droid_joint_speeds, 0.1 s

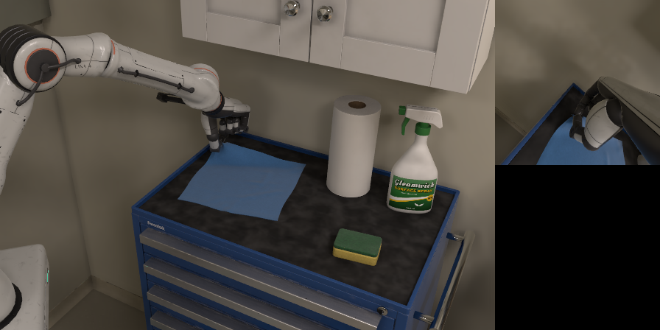R joints -28 30 90 31 31 -64, 656 406 999, 6 5 -100, 59 80 8, 0, tips 24 56 153, 27 75 155, 9 64 89, -15 61 79, -31 60 72. Torso joints 542. Camera 354 -919 1791, 23 81 -53, 96 -27 0

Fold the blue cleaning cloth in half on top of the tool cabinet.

[0.09, -0.38, 0.45, 0.23, -0.04, -0.29, 1.00, 0.000, 0.000, 0.000, 0.000, 0.000, 0.000, 0.000, 0.000, 0.000, 0.000, 0.000, 0.000, 0.000, 0.000, 0.000, 0.000]
